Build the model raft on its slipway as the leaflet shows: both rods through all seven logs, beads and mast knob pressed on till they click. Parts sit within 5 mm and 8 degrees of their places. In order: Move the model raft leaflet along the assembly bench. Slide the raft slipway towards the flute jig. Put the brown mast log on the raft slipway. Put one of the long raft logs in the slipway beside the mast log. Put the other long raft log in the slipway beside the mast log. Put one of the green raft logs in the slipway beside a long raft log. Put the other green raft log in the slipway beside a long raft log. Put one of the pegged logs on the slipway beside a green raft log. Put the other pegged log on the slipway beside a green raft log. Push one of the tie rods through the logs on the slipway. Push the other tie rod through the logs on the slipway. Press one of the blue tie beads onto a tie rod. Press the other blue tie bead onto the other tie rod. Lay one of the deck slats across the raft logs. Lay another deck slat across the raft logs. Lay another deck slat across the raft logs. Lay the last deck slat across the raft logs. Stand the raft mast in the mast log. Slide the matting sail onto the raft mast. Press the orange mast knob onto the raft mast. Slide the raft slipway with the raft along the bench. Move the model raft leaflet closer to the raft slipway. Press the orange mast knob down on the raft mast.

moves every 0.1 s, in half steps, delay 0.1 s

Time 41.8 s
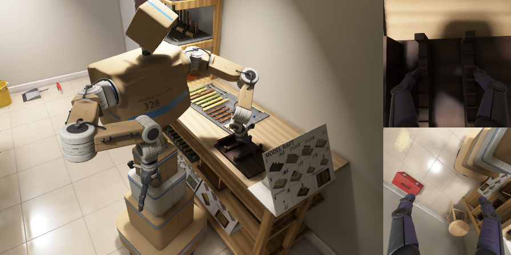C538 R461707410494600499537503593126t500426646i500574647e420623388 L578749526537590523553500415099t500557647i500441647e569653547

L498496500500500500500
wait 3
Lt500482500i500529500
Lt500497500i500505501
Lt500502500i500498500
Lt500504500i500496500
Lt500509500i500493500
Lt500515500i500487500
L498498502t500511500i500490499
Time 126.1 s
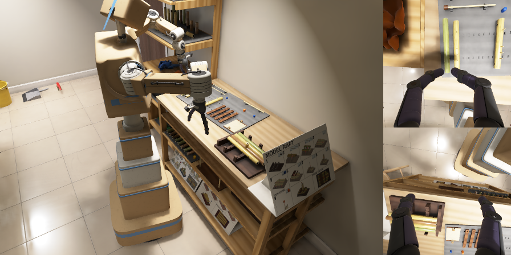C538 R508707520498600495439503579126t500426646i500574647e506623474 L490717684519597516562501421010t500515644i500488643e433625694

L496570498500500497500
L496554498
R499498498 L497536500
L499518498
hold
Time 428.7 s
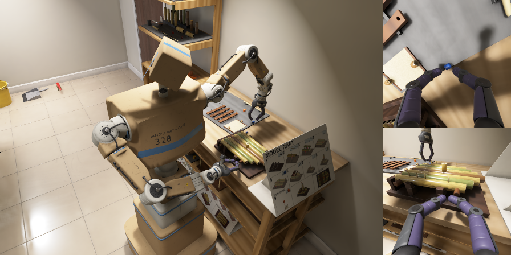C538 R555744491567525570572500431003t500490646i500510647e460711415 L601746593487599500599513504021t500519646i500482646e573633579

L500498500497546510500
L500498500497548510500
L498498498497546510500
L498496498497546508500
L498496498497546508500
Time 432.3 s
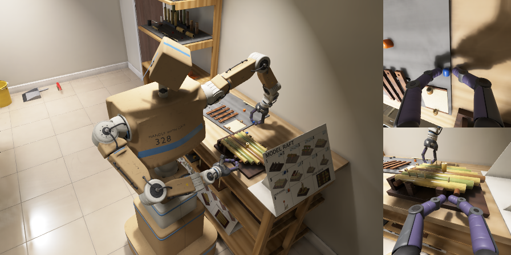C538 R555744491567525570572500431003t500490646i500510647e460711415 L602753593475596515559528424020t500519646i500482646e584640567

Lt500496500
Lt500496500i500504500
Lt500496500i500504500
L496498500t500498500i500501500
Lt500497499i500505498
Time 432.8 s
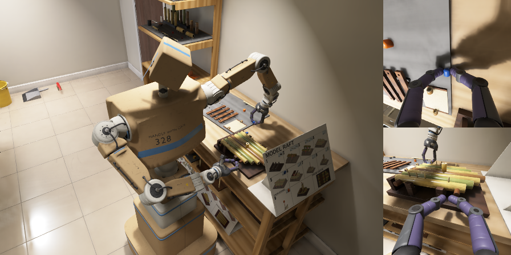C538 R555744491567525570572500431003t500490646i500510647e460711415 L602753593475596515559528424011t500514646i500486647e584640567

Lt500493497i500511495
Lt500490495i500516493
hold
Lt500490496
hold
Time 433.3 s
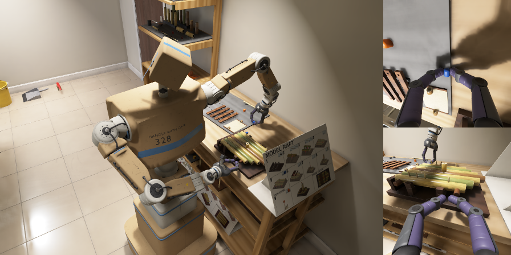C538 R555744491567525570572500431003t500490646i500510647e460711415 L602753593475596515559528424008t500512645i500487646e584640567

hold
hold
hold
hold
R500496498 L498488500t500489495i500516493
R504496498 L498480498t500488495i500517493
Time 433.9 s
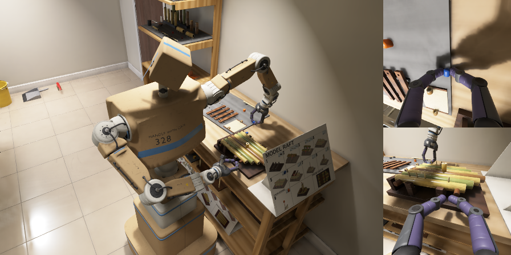C538 R555744491567525570572500431003t500490646i500510647e460711415 L602753593475596515559528424008t500512646i500487646e584640567

R504496496 L500478494i500518493
R504496496 L501476492t500490496i500515494
L505468486498500500500t500494498i500509497
L512460477t500495498i500507497
L514458463
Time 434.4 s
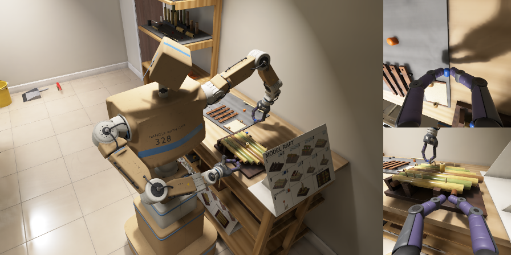C538 R557744490567524570572500431003t500490646i500510647e461711415 L604746590475596515559527424009t500513646i500487646e583635565

L513462451
R498498500 L512474435498502498500
L509488420498504498500
L506494414498504500500
L506496412496504500500
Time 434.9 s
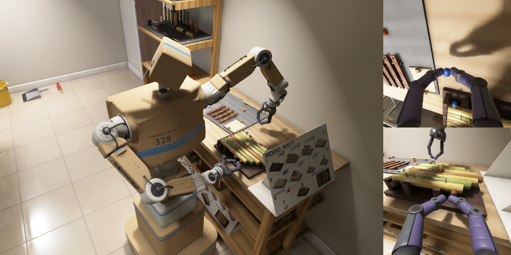C538 R557744490567524570572500431003t500490646i500510647e461711415 L607740573477596515558526423009t500513646i500487646e583629559

L506496410496504498500
L506496414496504498500
L506496414496504498500
L508496410496504498500i500509497
L506496414496502498500i500508498
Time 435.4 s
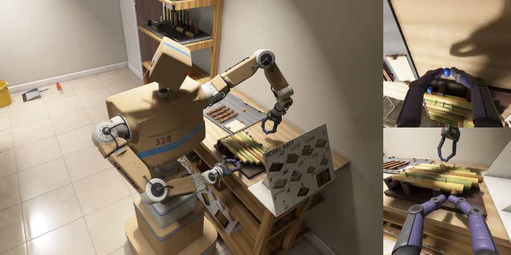C538 R557744490567524570572500431003t500490646i500510647e461711415 L609740550479597513555523420009t500513646i500487646e585628551

L505496420496502498500
L504496432496502498500
L501498446
L499500460498502500500
L496502470
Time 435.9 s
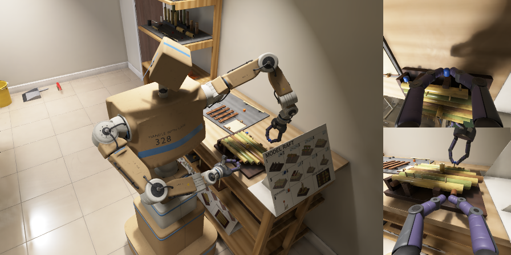C538 R557744490567525570572500431003t500490646i500510647e461711415 L611740531480597512554521418009t500513646i500487647e587629542

L494504476
L492506475
L491506477
L493506480498500498500
hold
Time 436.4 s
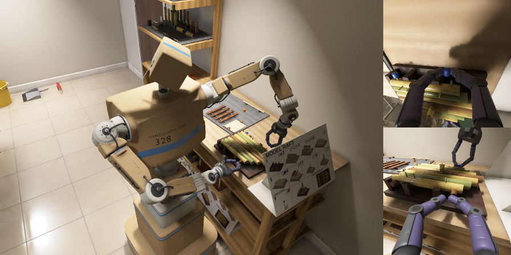C538 R557744490567525570572500431003t500490646i500510647e461711415 L610742523480597511553520418009t500513646i500487647e589631537

L496498498
hold
hold
L494498498
L492498493502500500500
L492498493
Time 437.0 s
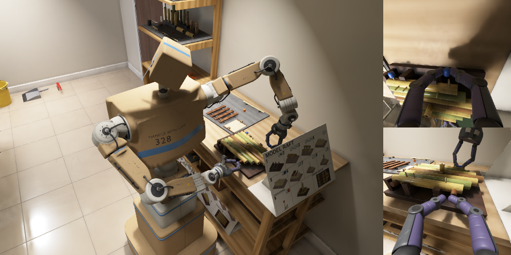C538 R557744490567525570572500431003t500490646i500510647e461711415 L609743523481598511553520418009t500513646i500487647e589631537

L492498493
L490498493500500502500
L492498493
L494496496
hold
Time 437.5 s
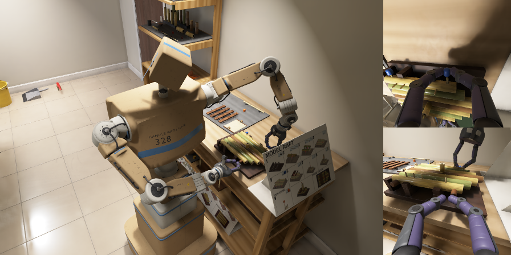C538 R557744490567525570572500431003t500490646i500510647e461711415 L608743521480597512553521418009t500513646i500487647e589631535

hold
hold
L496498500
L494498498
L492498497502500500500e504508498
L490496497e504508502
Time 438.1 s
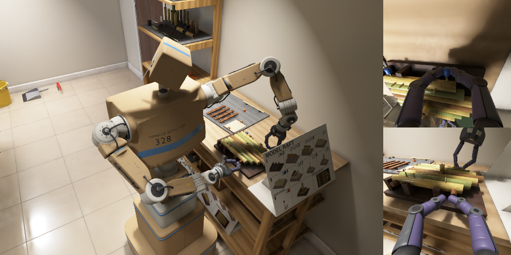C538 R557744490567524570572500431003t500490646i500510647e461711415 L607743520480597512553521418009t500513646i500487647e589632536

L492496497e504506504
L492496497500500498500
hold
hold
L496496500
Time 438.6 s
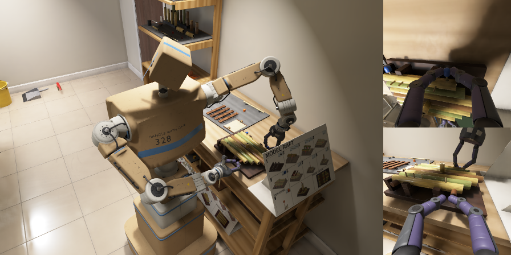C538 R557744490567525570572500431003t500490646i500510647e461711416 L606743520480597513553521418009t500513646i500487647e589632537

hold
hold
Li500509496
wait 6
L496498500
L494498498
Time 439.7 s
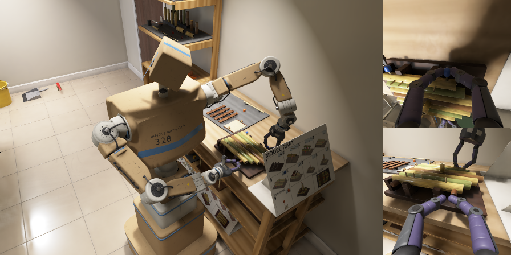C538 R557744490567525570572500431003t500490646i500510647e461711416 L606743520480597513553522418009t500513646i500487646e589632537

L492496497
L492496497
L492496497
L494496498
L494496498
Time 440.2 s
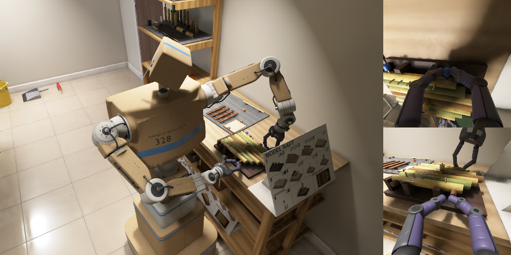C538 R557744490567525570572500431003t500490646i500509647e461711416 L605743519480597513553522418009t500513646i500488646e589632536

L492496497
L492496497
hold
Lt500492497i500511496
Ri500503501 Lt500490496i500513495
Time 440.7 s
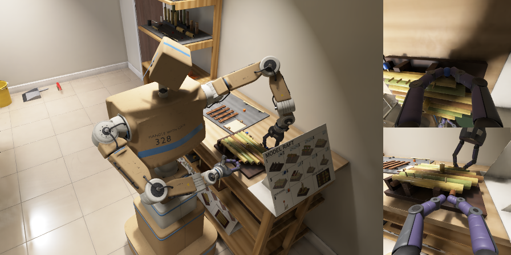C538 R557744490567525570572500431001t500490646i500508646e461711415 L604743518480597513553521418009t500513646i500488646e589632536

Lt500492497i500511496
R496496500 L498496500t500494498i500508497
R494496498i500504501 L498496502
R492496497 L500496502
R490496497i500501501 Lt500493497
R490496495i500499500 L502496502
R490496495 L502496504
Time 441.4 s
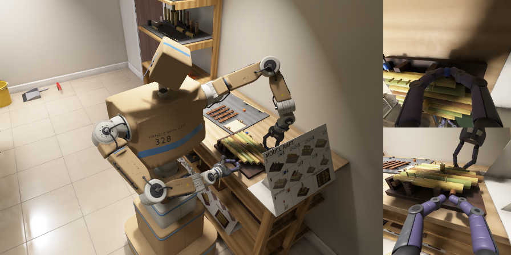C538 R555744490567525570572500431005t500490646i500511647e460711414 L605743519480597513553522418009t500513646i500487646e589632536

R492496497
hold
hold
L496498500
L494498498
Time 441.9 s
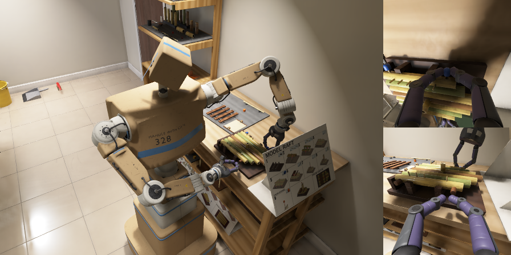C538 R555744489567525570572500431004t500490646i500510647e460711413 L605743519480597513553521418009t500513646i500487646e589632537

L492496497
L492496497
hold
hold
L496496500
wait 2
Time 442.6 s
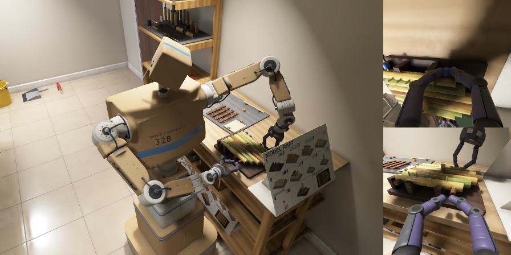C538 R555744489567525570572500431004t500490646i500510647e460711413 L604743518480597513553521418009t500513646i500487646e589632536

R490484495 Lt500495498i500507498
R485470491 Lt500498499i500502499
R483460491 Lt500501500i500499500
R486452493 L498496502t500503500i500497500
R488442495 L500488504t500504500i500496500
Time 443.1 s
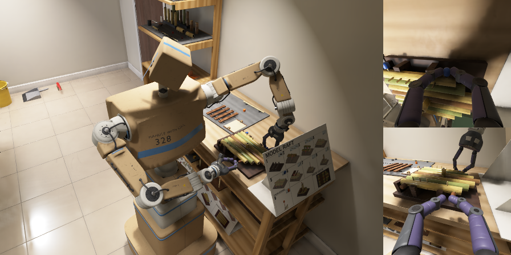C538 R552736487567524570572500431004t500490646i500510647e458709408 L604743518480597513553522418012t500514646i500485646e589632536

R490434495e506468472 L502480504
R490440497 L502474504t500503500
R492456497 L502470506
R494476498 L499462510i500499500
L495450514e485478519
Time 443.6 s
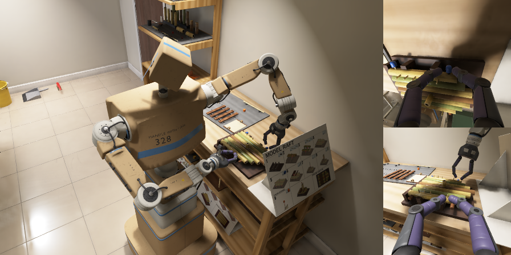C538 R550724486567525570572500431004t500490646i500510647e458704404 L605738520480597512553521418019t500518646i500482646e588629538

R498496502 L491440517e482476529
R498496502 L491434519e476472527
L493444516e479476513
L493460510e488486507
L496476506e498496504
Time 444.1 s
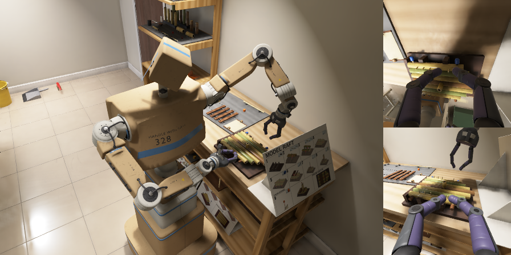C538 R550724487567524570572500431004t500490646i500510647e458703403 L604723524481597512553521418020t500519646i500482646e582622545

hold
hold
hold
R491496479488496499500t500493501i500506500 L492486497494492504500
R487494453476492500500t500489501i500510500 L488474495483482509500
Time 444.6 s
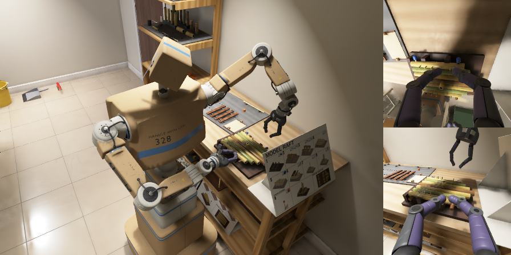C538 R550724485566527570573498432005t500489646i500511647e458702402 L604721524479597510555521419020t500519646i500482646e581621548

R484492431464488500500t500491500 L487462491475472514500
R481494415454484499500 L483456489471464520500
R478494406448482501500e503394456 L479450491467460522500
R476492400446482502500 L475448490464460524500
R477490394446482504500 L470444494464462528500
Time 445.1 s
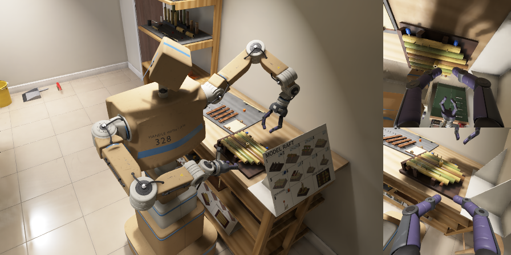C538 R545724462557554561581472448024t500480646i500520647e457678390 L599709520465590474576512436020t500519646i500482646e576626568

R477488390447482509500 L466442498466466532500
R479488388449484511500 L460440501466470536500
R479486388449488513500 L454442499463474540500
R479486390451488515500e509408519 L448450491465478544500
R481486389453486515500 L441456478469484548500
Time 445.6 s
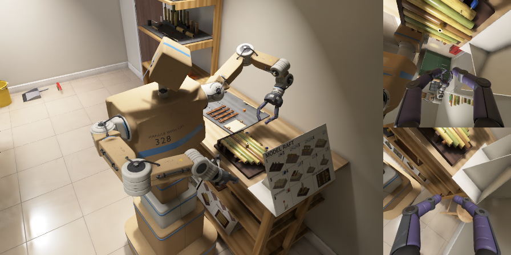C538 R540722435546580539589463473024t500480646i500520647e456659388 L590696519452565440586520453020t500519646i500482646e569636584

R485488387453482515500 L436460460473490552500e494588538
R487490389453480515500 L434464440475494552500e490588531
R491490391453474515500 L431468423481500551500e499590516
R491490391453468513500 L427468413485506549500e514588499
R490490399457464509500 L430470409491510544500
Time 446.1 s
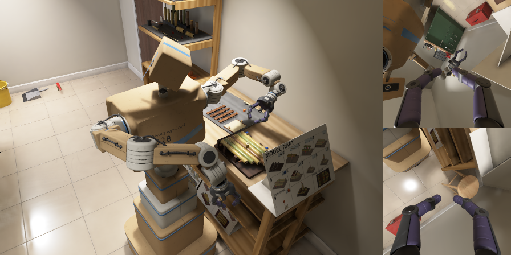C538 R536720405529595509595470506024t500480646i500520647e460642396 L572685504435524428573548451020t500519646i500482646e566659594

R490492407459460507500 L428472409498514536500
R484496411461456508500 L424476411504516528500
R475498416465454508500 L419482417507516518500
R465502422469454508500 L413494422511520509500
R461504427473458510500e487508483 L407508426516524497500
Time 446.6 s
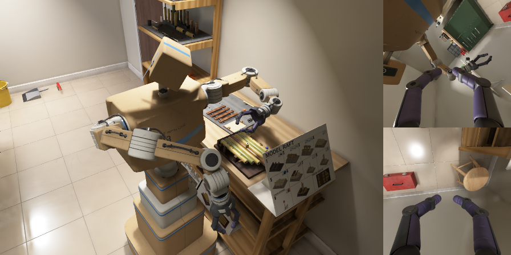C538 R531719378523596486583488554024t500480646i500520647e461636400 L550680479419508442547567443020t500519646i500482646e582667579

R468506442479468509500e489516481 L410526436521526481500
R477504460486478505500 L419540449522526469500
R485500481490488503500 L440554466521524457500
L467560484517522449500
L486562497516520445500e515446419
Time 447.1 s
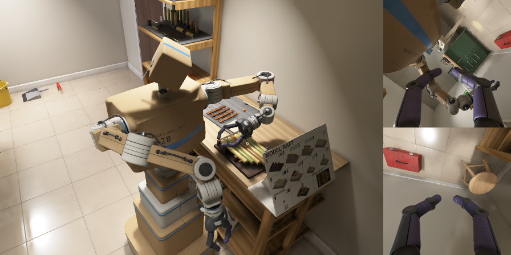C538 R526721368521595478573499569024t500480646i500520647e459637397 L533691468414537464551565444020t500519646i500482646e594661557

L498560500516520445500e509442418
L516548505516518443500
L535536512516518443500
L557522520516516443500
L573514523516514443500
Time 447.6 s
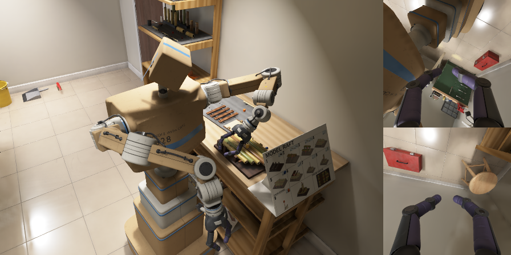C538 R526721368521595478573500569024t500480646i500520647e459637397 L538706470439578486569542441020t500519646i500482646e595647538

L581508525516514441500e473426458
L583506525516514443500e469430458
L579506525516514445500e467438460
L575506525515512449500e464442462
L557504520511510459500e470456468
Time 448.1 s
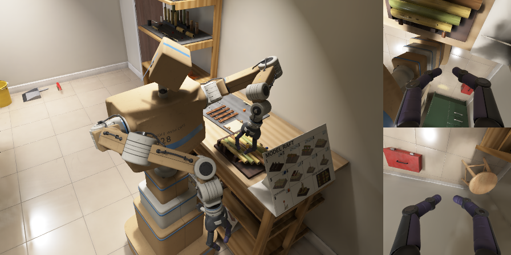C538 R526721368521595478573500569024t500480646i500520647e459637397 L562710477485599502575513435020t500519646i500482646e588630528

L537502514508508470500e478468474
R496498502 L519500509505504484500e485482483
L504498502
hold
hold
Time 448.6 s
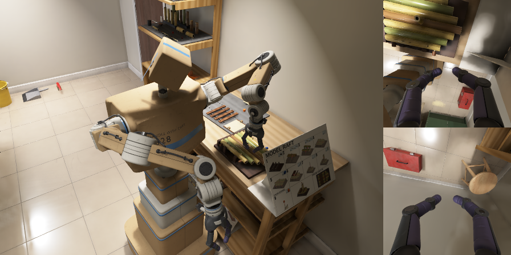C538 R526721368521595478573500569024t500480646i500520647e459637397 L570710480502600507574503432020t500519646i500482646e583623524

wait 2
B499500503
B495498514
B489497528
B484495542
B479493554
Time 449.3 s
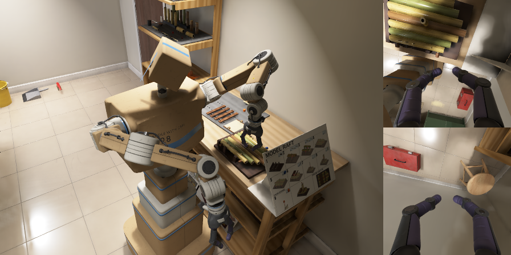C538 R529721372522595479570500572024t500480646i500520647e461637398 L569711485502600508576503436020t500519646i500482646e580623530

B476492564
B474491571
B473491573
B472491573
B474492568
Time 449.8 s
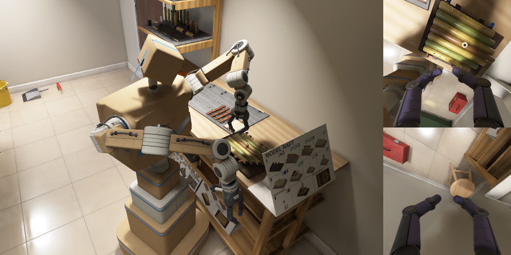C538 R546721401527595485549500587024t500480646i500520647e475637409 L555710520500600508591503458020t500519646i500482646e551623570

B477493560
B481494550
B487495535
B492497522
B496500511
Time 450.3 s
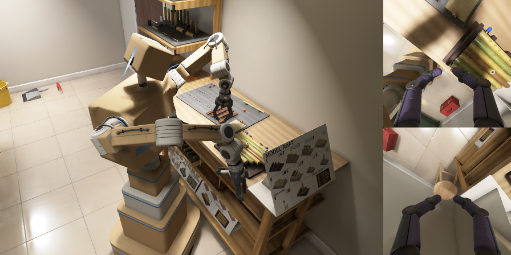C538 R553721423529595490532500595024t500480646i500520647e481638417 L540710542499600507597503475020t500519646i500482646e530623587

B496503512
B494506525
B490509540
B487512552
B484514563
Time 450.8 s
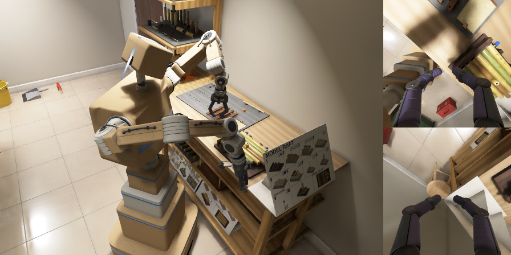C538 R558721435530595493524499597024t500480646i500520647e486637423 L535710552498600508598503483020t500519646i500482646e522623597

B483515569
B482516572
B481517572
B483515566
B485513558
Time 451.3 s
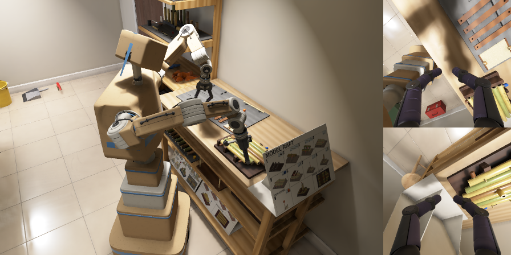C538 R566721482530595501497500600024t500480646i500520647e501637454 L512710589496600506599503510020t500519646i500482646e484623630

B488511547
B492508533
B496504518
B499503510
B501506515
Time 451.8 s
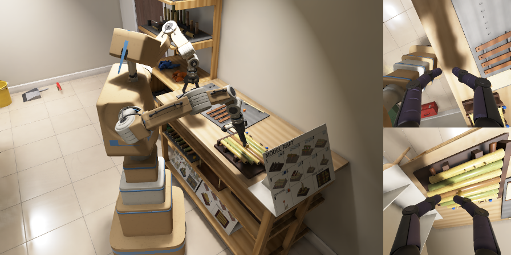C538 R566721505530595505484500599024t500480646i500520647e505637466 L498710604495600506597503523020t500519646i500482646e468623639

B503511529
B505516543
B506520555
B507524565
B507526570
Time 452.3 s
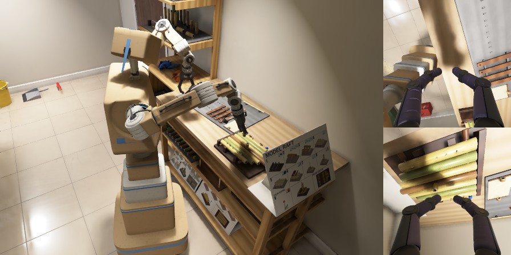C538 R569721534529595510469500595024t500480646i500520647e515637490 L487710621494600505593503538020t500519646i500482646e449623655

B506527572
B506527572
B506525567
B506521557
B505516544
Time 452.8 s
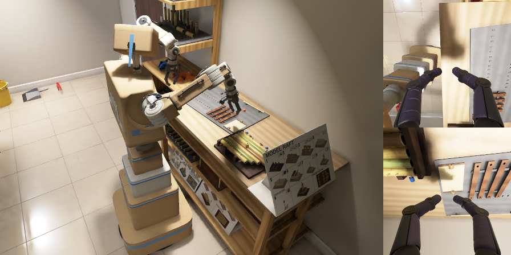C538 R563721584526595516446500584024t500480646i500520647e522637526 L462711648494600503580503560020t500519646i500482646e418623670

L501496494502500500500 B503512532
B501506516
hold
hold
hold
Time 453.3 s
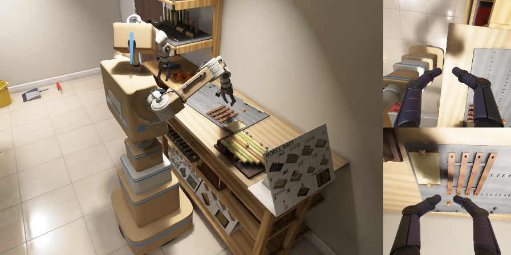C538 R559721599524595519440500580024t500480646i500520647e523637535 L453710655493600504575503566020t500519646i500482646e410623672

hold
hold
hold
hold
E497500
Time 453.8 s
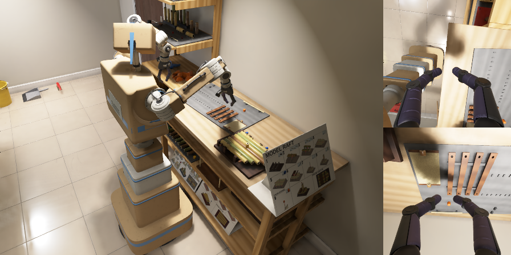C538 R559721599524595519440500580024t500480646i500520647e523637535 L453711655493600504575503566020t500519646i500482646e410623672

E481501
E454504
E422507
E391511
E366513
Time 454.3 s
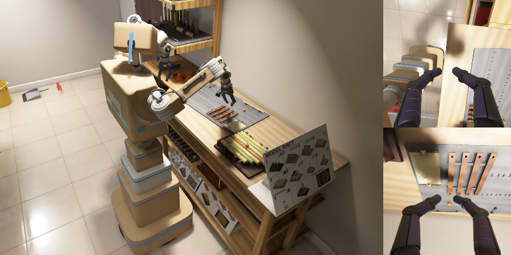C538 R559721598524595519440500580024t500480646i500520647e523637535 L453711655493600504575503566020t500519646i500482646e410623672

E350514
E344515
E348515
E362513
E386511
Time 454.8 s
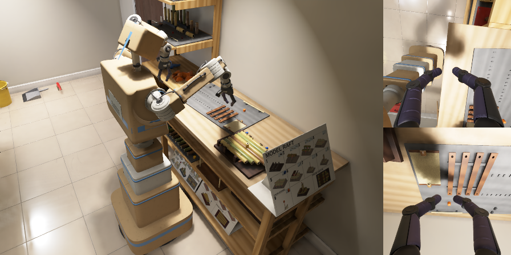C538 R559721598524595519440500580024t500480646i500520647e523637535 L453711655493600504575503566020t500519646i500482646e410623672

E417508
E452505
hold
hold
hold
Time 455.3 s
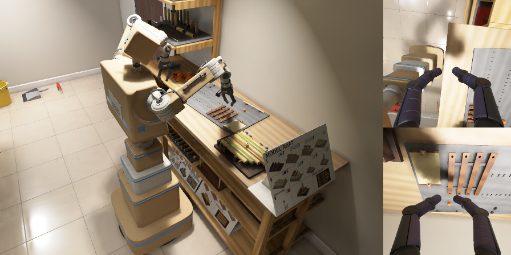C538 R559721598524595519440500580024t500480646i500520647e523637535 L453710655493600504575503566020t500519646i500482646e410623672

hold
hold
hold
R498512502
R497528506500498500500
R496542510e505542517
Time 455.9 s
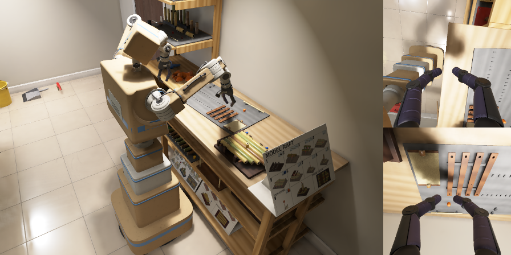C538 R559724599524595519439500579024t500480646i500520647e523640536 L453710655493600504575503566020t500519646i500482646e410623672

R496544510500498498500e505544517
R497540508500496498500
R497528506
R498512502
R498504498
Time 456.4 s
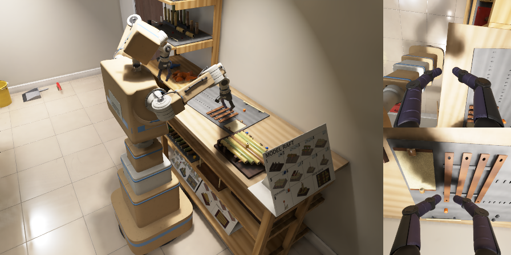C538 R559733602524595519438500578024t500480646i500520647e524647539 L453711655493600504575503566020t500519646i500482646e410623672

hold
hold
R499516496
R499536496
R498548498
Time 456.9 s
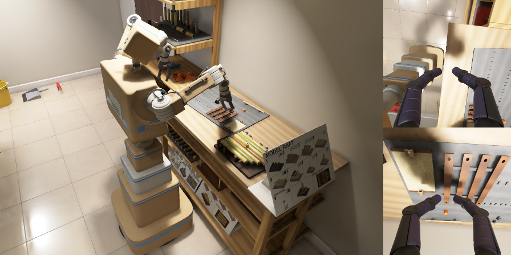C538 R559736602524595519438500578024t500480646i500520647e524648540 L453710655493600504575503566020t500519646i500482646e410623672

R498548498502502500500
R499540496e506544503
R499530496e504534503
R499524496
R499520496
